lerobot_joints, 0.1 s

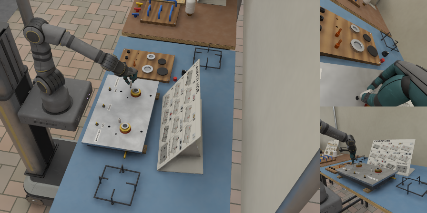R joints 26 -10 27 125 44 44 -71, 412 98 82, 0 0 -100, 71 71 0, 1, tips 15 30 104, 13 49 105, 5 38 53. Torso joints 461. Base. Camera 713 -1008 1229, -9 65 -76, 98 17 3
{"j1.pos": 26.2, "j2.pos": -9.7, "j3.pos": 26.8, "j4.pos": 125.3, "j5.pos": 44.3, "j6.pos": 43.9, "j7.pos": -71.3, "grip.pos": 1, "thumb_x.pos": 14.9, "thumb_y.pos": 30.1, "thumb_z.pos": 104.3, "index_x.pos": 13.3, "index_y.pos": 49.1, "index_z.pos": 105.3, "middle_x.pos": 5.3, "middle_y.pos": 37.8, "middle_z.pos": 53.0, "t1.pos": 460.9, "forward.pos": 0.0, "left.pos": 0.0, "turn_left.pos": 0.0}

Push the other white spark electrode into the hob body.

{"j1.pos": 25.9, "j2.pos": -10.3, "j3.pos": 26.8, "j4.pos": 126.2, "j5.pos": 44.8, "j6.pos": 43.4, "j7.pos": -72.3, "grip.pos": 0, "thumb_x.pos": 14.9, "thumb_y.pos": 40.1, "thumb_z.pos": 101.3, "index_x.pos": 14.8, "index_y.pos": 39.5, "index_z.pos": 102.1, "middle_x.pos": 5.2, "middle_y.pos": 37.8, "middle_z.pos": 52.9, "t1.pos": 460.9, "forward.pos": 0.0, "left.pos": 0.0, "turn_left.pos": 0.0}
